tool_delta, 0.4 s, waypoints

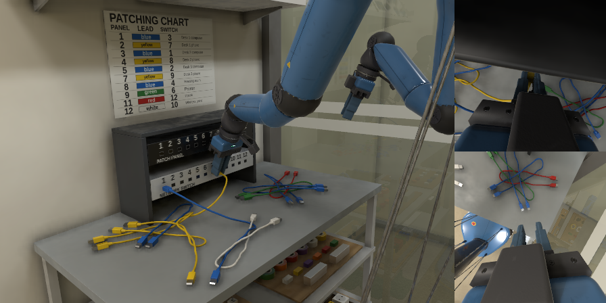R 374 175 1158, -33 92 21, 14 -17 97, 24. L -40 331 1104, -31 91 29, 68 0 73, 14. Base. Camera 437, -1 24 97, 100 4 0

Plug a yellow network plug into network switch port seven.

R501501501500500500500 L510501505500502500487 B500500500
